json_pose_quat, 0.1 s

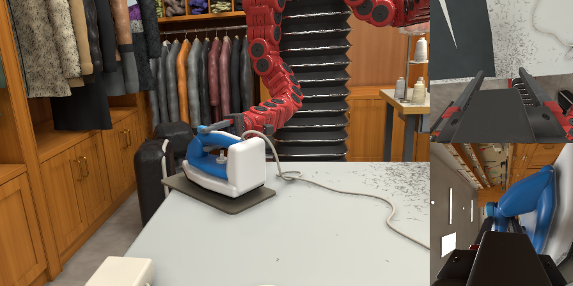R 719 -271 932, 89 -45 4, 8 8 -99, 33. L 656 279 1028, 0 0 -100, 0 -100 0, 80. Camera 1569 -65 1179, -94 -21 -28, -20 98 -7
{"right": {"position": [0.719, -0.271, 0.932], "rotation": [0.412, -0.332, 0.610, -0.590], "gripper": 0.033}, "left": {"position": [0.656, 0.279, 1.028], "rotation": [0.000, 1.000, 0.000, -0.001], "gripper": 0.080}}

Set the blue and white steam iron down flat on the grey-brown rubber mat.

{"right": {"position": [0.718, -0.272, 0.927], "rotation": [0.416, -0.327, 0.611, -0.589], "gripper": 0.023}}
